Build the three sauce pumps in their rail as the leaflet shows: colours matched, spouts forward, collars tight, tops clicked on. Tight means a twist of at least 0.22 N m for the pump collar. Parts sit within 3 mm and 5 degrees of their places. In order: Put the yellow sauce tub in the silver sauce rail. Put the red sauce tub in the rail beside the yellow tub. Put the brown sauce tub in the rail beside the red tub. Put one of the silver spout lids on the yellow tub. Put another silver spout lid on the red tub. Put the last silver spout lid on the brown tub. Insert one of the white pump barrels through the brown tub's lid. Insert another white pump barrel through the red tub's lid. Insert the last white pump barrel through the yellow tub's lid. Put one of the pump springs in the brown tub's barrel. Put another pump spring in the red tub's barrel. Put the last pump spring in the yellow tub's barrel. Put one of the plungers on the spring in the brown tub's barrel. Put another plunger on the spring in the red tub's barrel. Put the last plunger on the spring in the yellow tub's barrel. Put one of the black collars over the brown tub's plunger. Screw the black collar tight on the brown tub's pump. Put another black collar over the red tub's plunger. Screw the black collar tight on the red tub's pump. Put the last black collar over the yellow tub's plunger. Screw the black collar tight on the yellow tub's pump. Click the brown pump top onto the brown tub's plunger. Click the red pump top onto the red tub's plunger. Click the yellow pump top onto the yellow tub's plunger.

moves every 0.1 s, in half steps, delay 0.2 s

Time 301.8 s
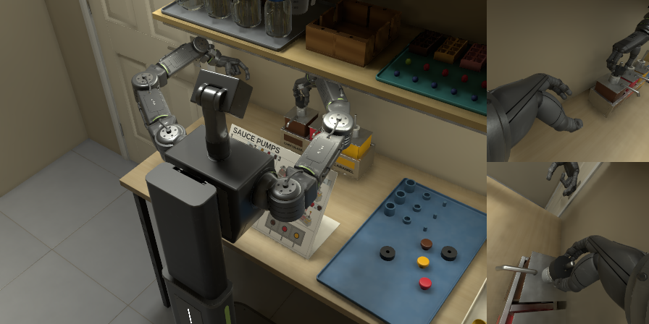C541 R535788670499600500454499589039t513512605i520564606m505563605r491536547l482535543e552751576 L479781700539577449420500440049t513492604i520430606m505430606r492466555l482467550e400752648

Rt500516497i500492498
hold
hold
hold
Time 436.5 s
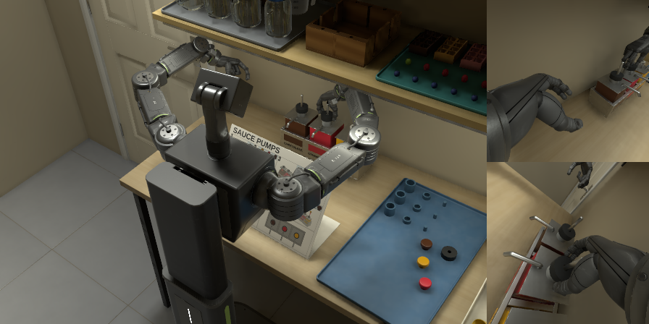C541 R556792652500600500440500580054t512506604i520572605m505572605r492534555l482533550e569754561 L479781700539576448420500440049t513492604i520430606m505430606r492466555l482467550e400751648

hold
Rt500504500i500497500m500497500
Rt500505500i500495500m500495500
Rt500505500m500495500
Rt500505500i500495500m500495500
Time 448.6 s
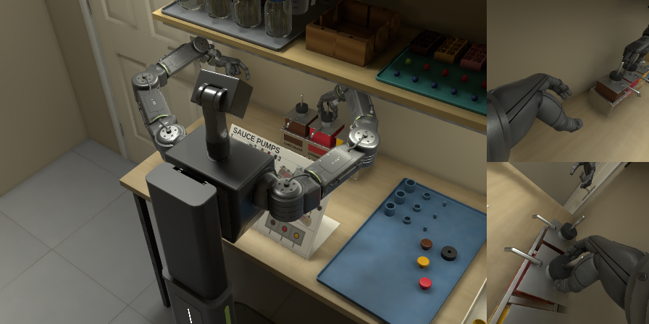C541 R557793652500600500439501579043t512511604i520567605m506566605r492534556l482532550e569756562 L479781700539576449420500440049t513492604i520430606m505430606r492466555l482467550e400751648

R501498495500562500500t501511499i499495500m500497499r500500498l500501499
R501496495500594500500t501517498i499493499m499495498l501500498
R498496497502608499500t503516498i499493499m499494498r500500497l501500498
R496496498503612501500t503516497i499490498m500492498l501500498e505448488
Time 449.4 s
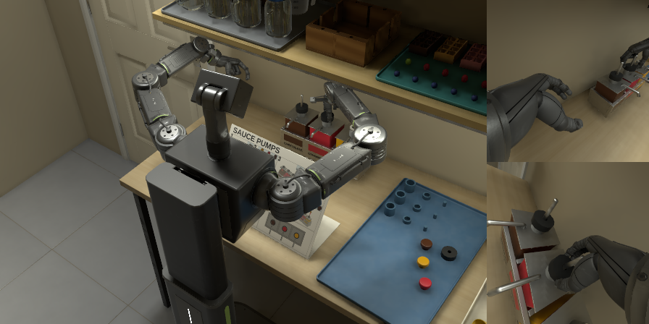C541 R557793652500600498511501599038t511513604i520565605m505563605r492534552l483533547e573748556 L479781700539576448420500440049t513492604i520430606m505430606r492466555l482467550e400751648

R499494498503552498500r500500498l500501498
R500496496502522499500
R500496496
Rr500501498l500501499
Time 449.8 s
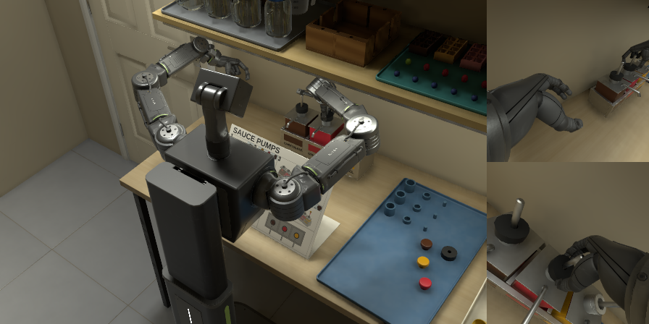C541 R557793652500600500559500580038t511513604i520564605m506563605r492533550l482533545e568744561 L479781700539576448420500440049t513492604i520430606m505430606r492466555l482467550e400751648

hold
hold
Rt503512498i499494499m500496499
Rt501503500i500498500m500499500
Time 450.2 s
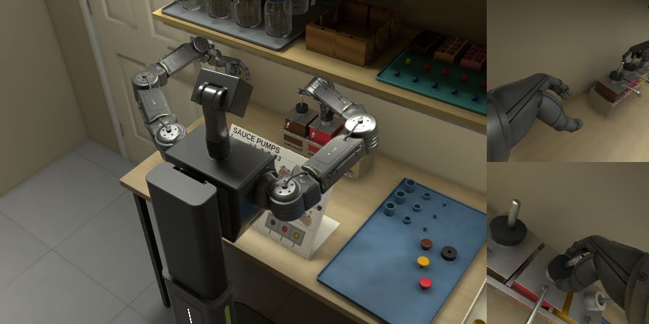C541 R557793652500600500562500579038t512513604i520565605m506563605r492534548l482535543e568744561 L479781700539577449420500440049t513492604i520430606m505430606r492466555l482467550e400751648

Rt500499500i500501500m500501500r500500501
Rt500499500i500501500m500501500
Rt500498500i500502500m500502500
Rt500498500i500502500m500502500
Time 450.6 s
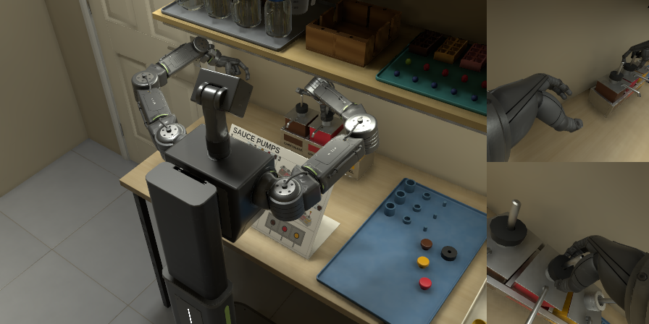C541 R557793652500600500562500579041t511511605i520566606m505564605r492534548l482535543e568744561 L479781700539576448420500440049t513492604i520430606m505430606r492466555l482467550e400751648

Rt501494500i500506500m500507500r500499501l500500501
Rt501495500m500508500r500499502l500499503
Rt501497500m500505500r500500505
Rl500499504
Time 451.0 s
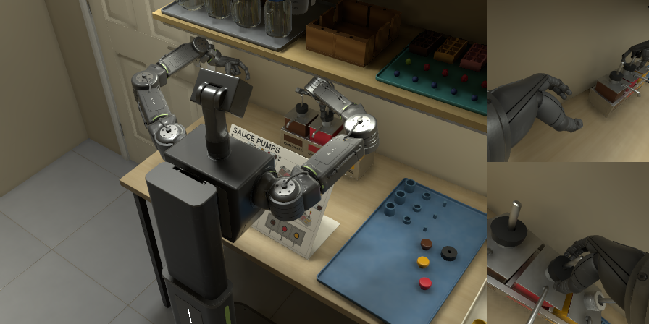C541 R557792652500600500562500579050t512508605i520570606m505569605r492534549l482535544e568744561 L479781700539576449420500440049t513492604i520430606m505430606r492466555l482467550e400751648

R501500497500492500500r500500503l500499503
R500500496500460500500l500499503e513504486
R500500496500426500500r499500502e525512471
R501498495500400500500l500500502e531524466
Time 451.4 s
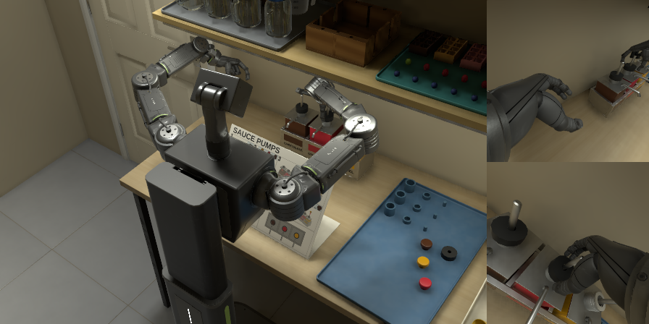C541 R557793652500600500560500580054t512506604i520572606m505572605r492534554l482533548e568744561 L479781700539576448420500440049t513492604i520430606m505430606r492466555l482467550e400751648

R501496495501390502500e526536473
R501498495501386502500e515544489
R501498497501386502500
R501498497502386503500
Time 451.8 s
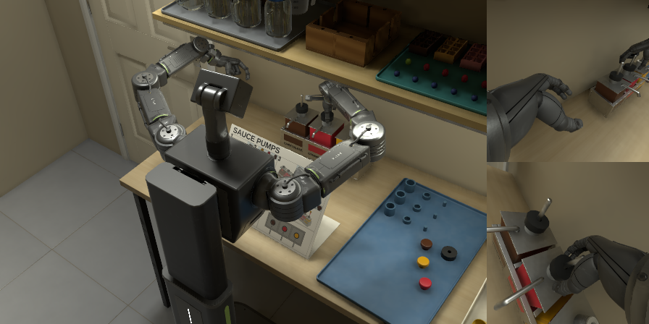C541 R557793652501600498508502600054t512506605i520572605m505572605r491534555l482533550e572747556 L479781700539577449420500440049t513492604i520430606m505430606r492466555l482467550e400751648

R498498497502394503500
R500498496504426502500
R498498497504460502500
hold
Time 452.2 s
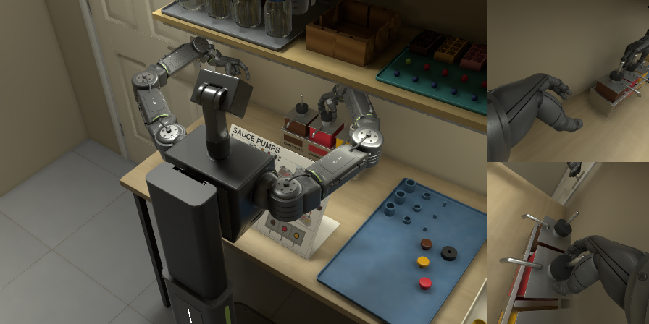C541 R557793652500600499448501585054t512506605i520572605m505572605r491534555l482533550e571754559 L479781700539577449420500440049t513492604i520430606m505430606r492466555l482467550e400751648

hold
hold
R500500496m500499500
Rt500505500i500495500m500495500
hold
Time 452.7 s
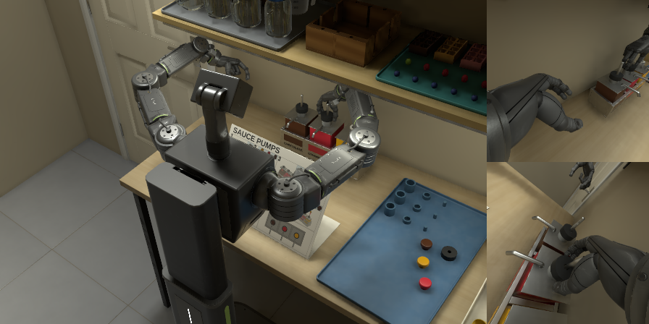C541 R557793652499600500439500579054t512506605i520572605m505572605r491534555l482533550e569756561 L479781700539577449420500440049t513492604i520430606m505430606r492466555l482467550e400751648

Rt500505500m500495500
Rt500504500i500495500m500501500
Rt500504500i500495500m500501500
Rt500504500i500499500
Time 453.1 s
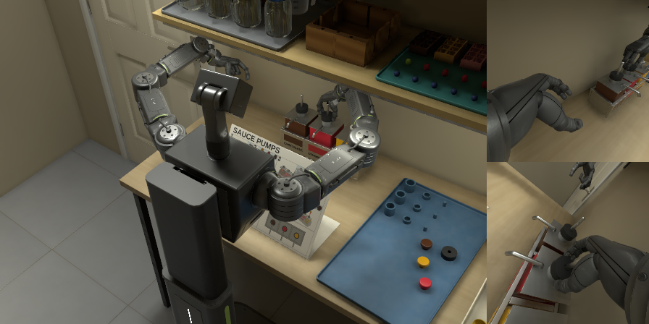C541 R556793652500600500439500579045t513511605i520568606m505568606r491534555l482533550e569756561 L479781700539576448420500440049t513492604i520430606m505430606r492466555l482467550e400751648

Rt500500499i499499500m500499500
Rt500505499i499496499m500496499r500500499l501500499
Rt501511499i499492499m500493499r500500497l501500498
Rt501515498i499491499m500492498
R501498497499522498500l501500498
R501498497499558498500t501515498i499490499m500493499r500500498l501500498
R501498497499590498500i499491499r500500498e525464464
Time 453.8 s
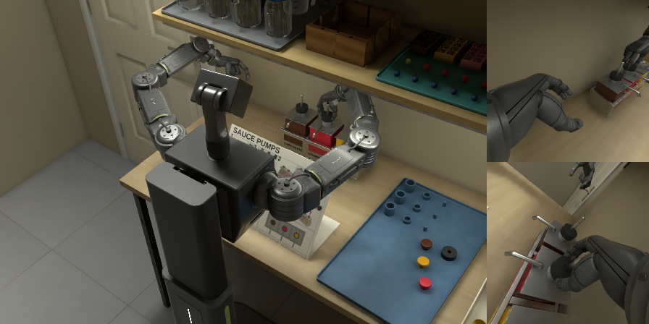C541 R557793652500600500439500579040t512514604i520566605m506567605r491534553l482533548e569756561 L479781700539576448420500440049t513492604i520430606m505430606r492466555l482467550e400751648

R500498496502606499500r500500498l500500498e520450470
R498498497503612501500t502515497r500500498l500500498e505444485
R498498497503614501500e489448504
R498498497503614501500r500501498l500501498
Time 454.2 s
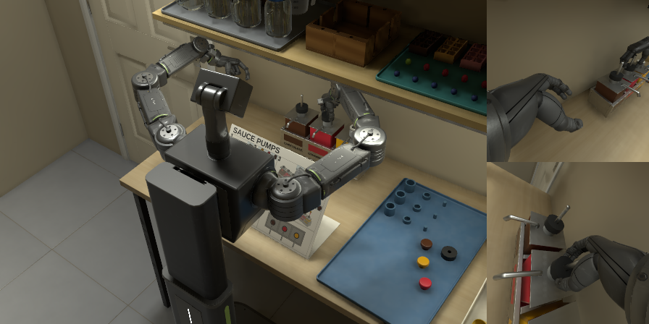C541 R557793652501600499485502599040t512514605i520566605m506567605r491534551l482533546e573751556 L479781700539576448420500440049t513492604i520430606m505430606r492466555l482467550e400751648

R498498497502614499500
R499498498502592499500
R499498498502556499500r500501498l500501499
hold
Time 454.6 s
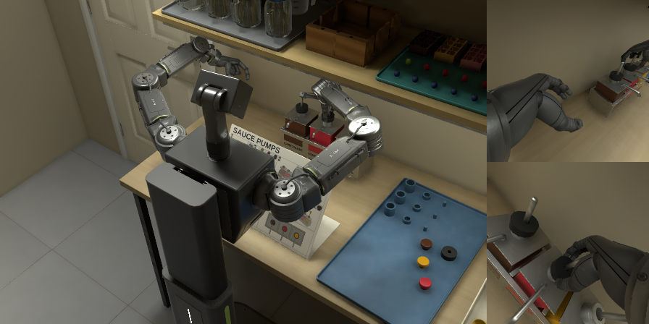C541 R557793652500600499548501588040t512514604i520566606m506567605r492534549l482534544e570743558 L479781700539576448420500440049t513492604i520430606m505430606r492466555l482467550e400752648

Rt503513498i499492499m499494499
Rt503510499i499493499m499495499r500501499
hold
Rt501507499i499495499m500497499
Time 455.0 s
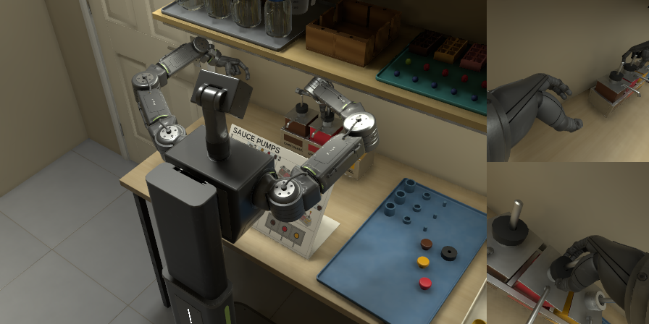C541 R557793652500600500562500579040t512514604i520566606m505567605r492535547l482535543e567742561 L479781700539577449420500440049t513492604i520430606m505430606r492466555l482467550e400752648

R500498496t500502500i500499500m500499500
Rt499500500i500501500m500501500r500499500
Rt500499500i500501500m500501500
Rt500498500i500502500m500502500
Rt500498500i500502500m500502500
Rt500494500i500505500m500505500r500500501l500500501
Rm500504500r500499505
Rt501496500m501502500r500499504l501499504
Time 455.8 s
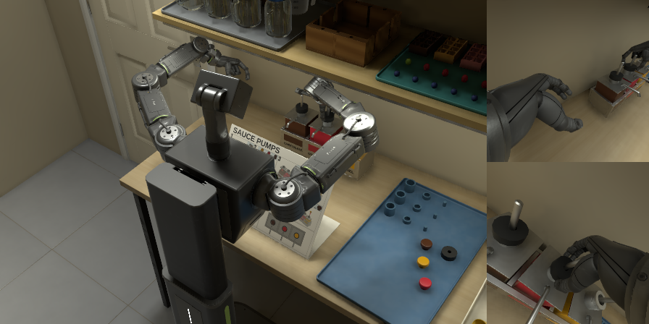C541 R556793652500600500562500579046t512511604i520569606m505570605r492535547l482535543e567742561 L479781700539576449420500440049t513492604i520430606m505430606r492466555l482467550e400752648

Rt501499500l500499503
R501498497500492500500r500500502l501498503
R501498497500460500500l500499503
R501500495500426500500r500500502e528516469
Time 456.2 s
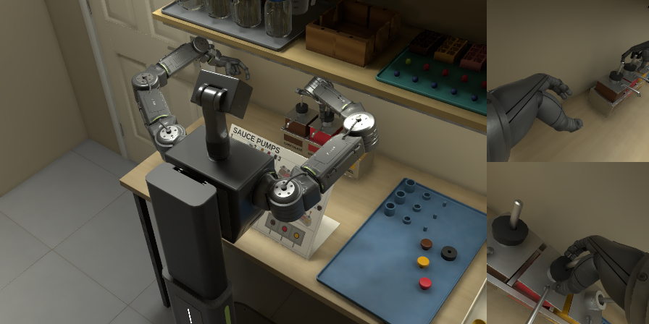C541 R556793652500600500562500579054t512506604i520573605m506573605r492534551l482534547e567742561 L479781700539576449420500440049t513492604i520430606m505430606r492466555l482467550e400752648

R503500494500400500500r500500502e533526465
R503500494501390502500l500500501e528536472
R504498495501388502500r500500502
R503498498501386502500
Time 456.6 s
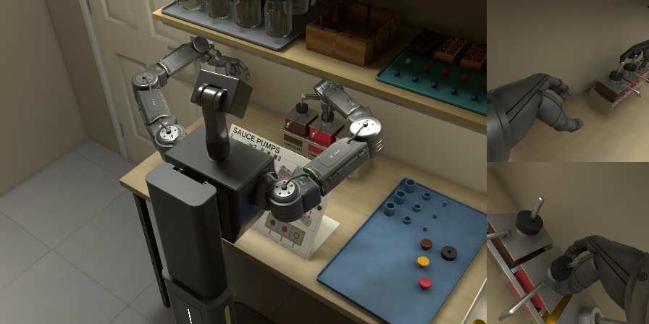C541 R557793652501600498524501597054t513506604i520573605m506573605r492534554l482533549e571744557 L479781700539576449420500440049t513492604i520430606m505430606r492466555l482467550e400752648

R502498499504386502500
R501500497504394502500
R500500496504426502500
hold
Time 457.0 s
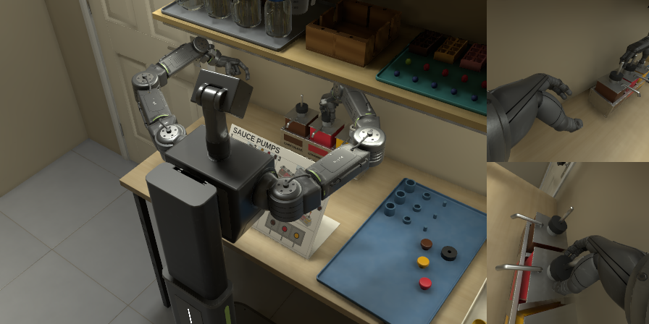C541 R557793652501600498460502592054t513506604i520573605m506573605r492534555l482533550e572752557 L479781700539577449420500440049t513492604i520430606m505430606r492466555l482467550e400751648

R500498496501486502500
hold
hold
hold
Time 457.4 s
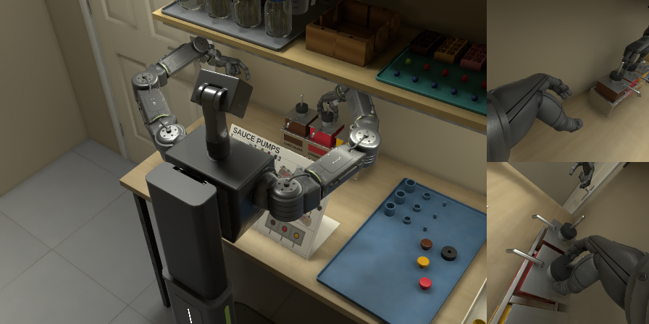C541 R557793652500600500439500579054t513506604i520573605m506573605r492534555l482533550e570756561 L479781700539577449420500440049t513492604i520430606m505430606r492466555l482467550e400751648

hold
hold
hold
R501500495
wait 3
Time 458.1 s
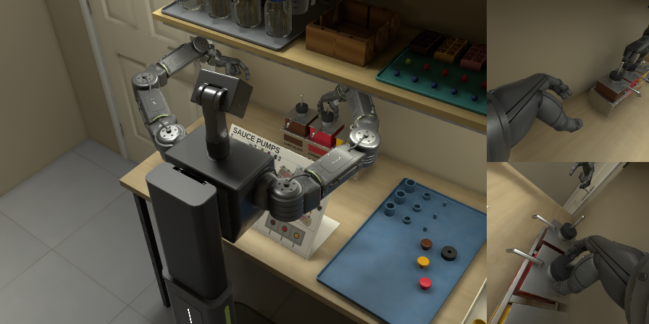C541 R557793652500600500439500579054t513506604i520573605m506573605r492534555l482533550e569756561 L479781700539576448420500440049t513492604i520430606m505430606r492466555l482467550e400751648

Rt500503500i500497500m500497500
Rt500505500i500495500m500495500
Rt500505500m500495500
Rt500505500i500495500m500498500
Rt500504500i500501500m500501500
Rt500504500m500501500
